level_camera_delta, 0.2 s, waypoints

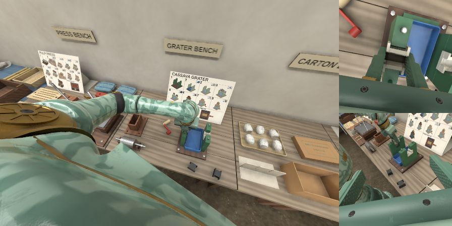R 425 306 6, -65 35 68, 73 5 68, 110. L 91 544 326, 10 97 24, 96 -4 -26, 33. Base. Camera 1454, 0 79 62, 100 0 0

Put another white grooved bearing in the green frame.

R500500500 L501509500501500503467 B500500500
